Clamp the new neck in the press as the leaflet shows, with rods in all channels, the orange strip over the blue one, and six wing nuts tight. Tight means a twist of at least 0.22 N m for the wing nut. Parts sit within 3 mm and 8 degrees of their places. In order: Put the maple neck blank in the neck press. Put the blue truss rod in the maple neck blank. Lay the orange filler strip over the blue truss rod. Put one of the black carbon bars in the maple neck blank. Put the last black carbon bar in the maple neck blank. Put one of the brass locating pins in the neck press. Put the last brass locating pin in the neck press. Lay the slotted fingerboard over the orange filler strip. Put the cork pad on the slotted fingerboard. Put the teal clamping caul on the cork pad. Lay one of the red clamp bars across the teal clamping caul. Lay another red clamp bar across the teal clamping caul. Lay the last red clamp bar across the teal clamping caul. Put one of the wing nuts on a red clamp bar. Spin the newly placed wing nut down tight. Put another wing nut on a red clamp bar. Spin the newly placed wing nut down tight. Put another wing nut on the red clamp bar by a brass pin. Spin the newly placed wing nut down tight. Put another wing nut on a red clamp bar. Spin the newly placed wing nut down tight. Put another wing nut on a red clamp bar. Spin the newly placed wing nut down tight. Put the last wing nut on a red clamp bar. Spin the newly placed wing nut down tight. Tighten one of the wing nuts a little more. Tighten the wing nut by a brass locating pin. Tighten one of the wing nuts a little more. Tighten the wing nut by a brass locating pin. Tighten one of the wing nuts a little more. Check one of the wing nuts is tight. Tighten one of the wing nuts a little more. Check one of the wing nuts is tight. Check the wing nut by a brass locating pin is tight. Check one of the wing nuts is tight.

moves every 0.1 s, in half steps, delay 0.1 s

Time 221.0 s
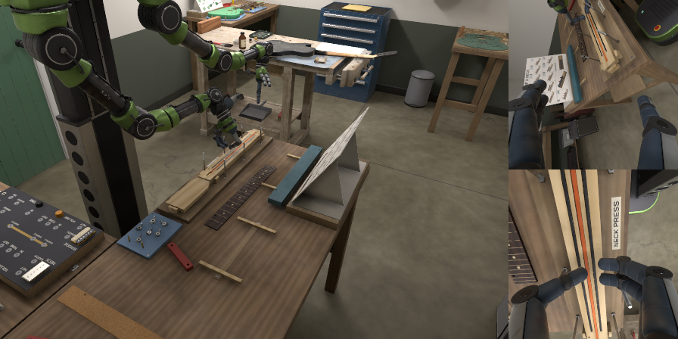C535 R478708595500600500412500548013t500484630i512515631m488515631e402652540 L517683687507552415473583549126t500575645i512426647m488426647e464632658

R461426421500502500500
R449448402498504502500
R441470388498506502500
R441484382498510502500
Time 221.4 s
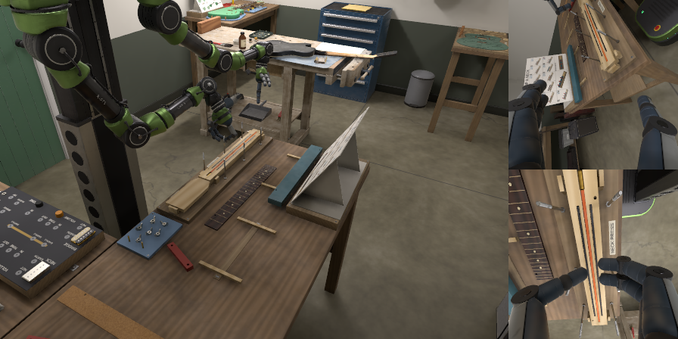C535 R473694584501600501413501549013t500484630i512515631m488515631e396658533 L517683687507552415473583549126t500575645i512426647m488426647e464632658

R439492379500514500500
R439494379500520500500
R439496381500524500500
R439498381498526502500
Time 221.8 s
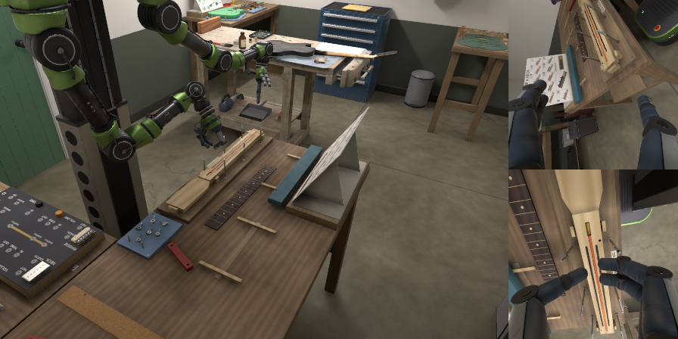C535 R464692564501600501417501555013t500484630i512515631m488515631e385664520 L517683687507552415473583549126t500575645i512426647m488426647e464632658

R440500384498526502500
R442502384498524502500
R442500384498526502500
R442500384498526502500
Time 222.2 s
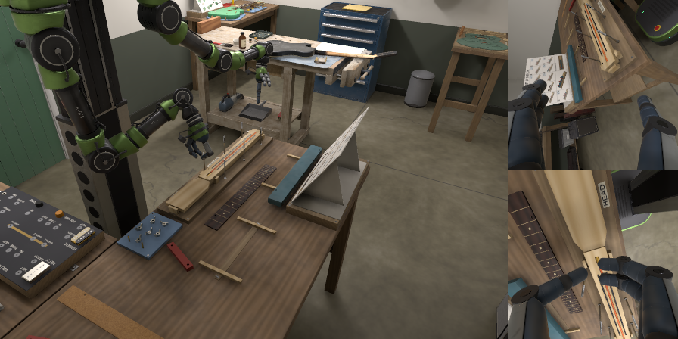C535 R454692544501600500426501567013t500484630i512515631m488515631e374667509 L517683687507552415473583549126t500575645i512426647m488426647e464632658

R444500387500530500500
R445502389500534500500
R448502396498538500500
R451504401498540500500
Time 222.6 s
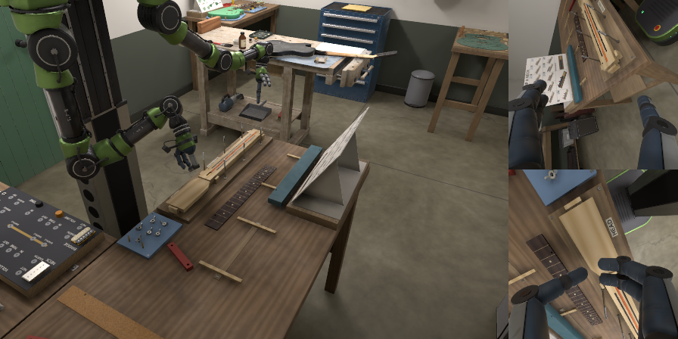C535 R445692525501600501438500578013t500484630i512515631m488515631e362667501 L517683687507552415473583549126t500575645i512426647m488426647e464632658

R453506407498540502500
R455510412498542500500
R456514416498542500500
R456518416498542500500
